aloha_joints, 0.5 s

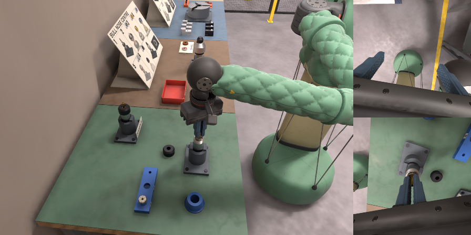R joints 84 -22 75 98 94 104 61, 759 -531 142, 0 0 -100, 70 -72 0, 6. L joints 106 39 -84 116 -72 99 -101, 636 78 279, 0 0 -100, 0 -100 0, 110. Torso joints 614. Camera 1250 -420 677, -68 -26 -69, -35 94 -1
[1.842, 0.678, -1.464, 2.028, -1.264, 1.722, -1.757, 1.00, 1.469, -0.383, 1.304, 1.708, 1.645, 1.807, 1.070, 0.06, 0.614]

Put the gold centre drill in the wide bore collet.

[1.843, 0.679, -1.463, 2.029, -1.263, 1.722, -1.757, 1.00, 1.467, -0.385, 1.305, 1.710, 1.647, 1.804, 1.070, 0.40, 0.614]
